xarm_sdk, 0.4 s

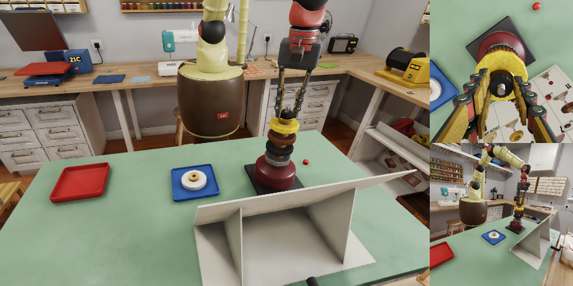R 684 2 270, 0 0 -100, 63 77 0, 30. Base. Camera 1150 -380 547, -77 28 -57, 33 94 0
arm.set_servo_cartesian([684.3, 2.3, 270.0, -180.0, -0.3, 140.6])
arm.set_gripper_position(192)
base.move(0.0, 0.0, 0.0)

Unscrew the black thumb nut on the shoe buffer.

arm.set_servo_cartesian([683.9, 1.1, 271.5, -180.0, -0.2, 140.2])
arm.set_gripper_position(267)
base.move(0.2, -0.2, 0.0)
